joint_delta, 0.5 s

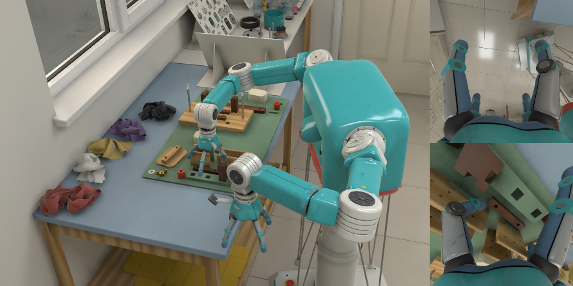R joints 67 40 -63 94 76 -91 89, 470 -150 57, -1 1 -100, 91 -41 -2, 117, tips 0 -41 121, 98 0 106, 0 89 114, -98 0 106. L joints 66 92 -53 117 -77 92 -18, 384 397 219, 0 0 -100, 51 -86 0, 126, tips 0 73 123, 73 0 123, 0 -73 123, -73 0 123. Torso joints 407. Base. Camera 460 1419 1224, -1 -82 -57, -100 5 -6

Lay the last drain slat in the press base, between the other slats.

R490493493491488511496501t500499501i500500500m500500500r500500500 B500500500
